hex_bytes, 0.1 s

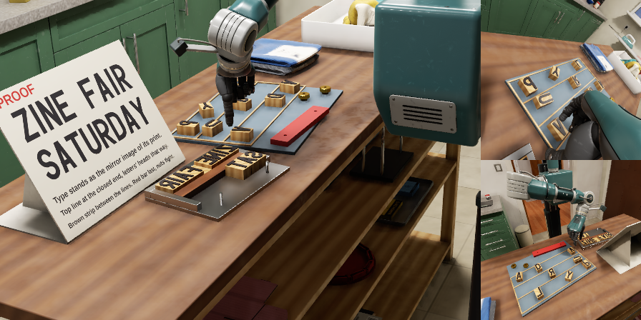R -50 584 1511, 0 100 0, -3 0 100, 30, tips 15 16 125, 15 78 125, 7 43 74, -10 40 66, -21 39 59. Base. Camera 664, -2 41 91, 100 5 0

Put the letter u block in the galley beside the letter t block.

83287B8057F88008F0B08800800800800800800800800800800800800800800800800800800
